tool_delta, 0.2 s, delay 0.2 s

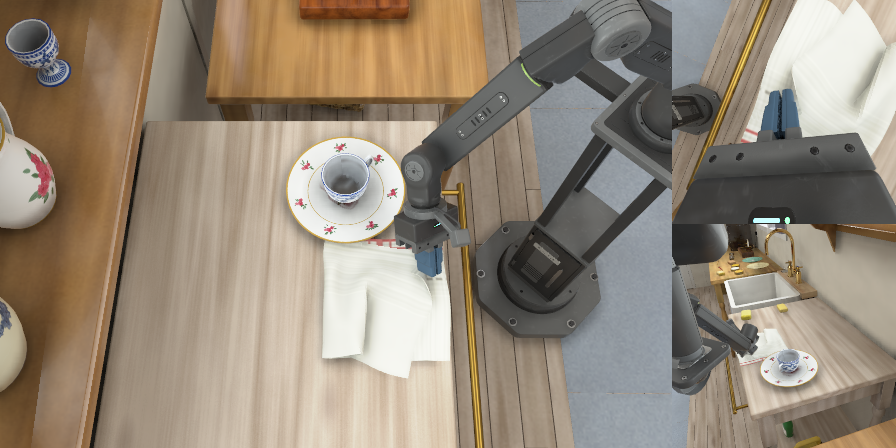R 136 1003 362, 10 75 -65, -81 -31 -49, 2. Camera 1039, -2 92 40, 100 2 0

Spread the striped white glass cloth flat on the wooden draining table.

R513493499501498499501
